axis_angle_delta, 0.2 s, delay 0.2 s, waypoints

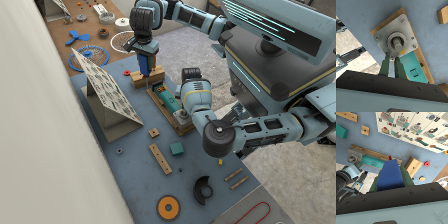R 469 -280 278, 0 0 -100, 64 -77 0, 42. L 323 -127 84, 0 0 -100, 80 -60 0, 15. Base. Camera 662 385 861, -25 -54 -81, -92 39 3

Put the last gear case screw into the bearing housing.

right position: 0.0 0.0 0.1; rotation: -0.48 0.88 0.03 0.4; gripper: 3.2
left position: -0.1 0.0 2.4; rotation: -0.06 -0.64 -0.77 0.1; gripper: 2.0
base: 0.0 0.0 0.0
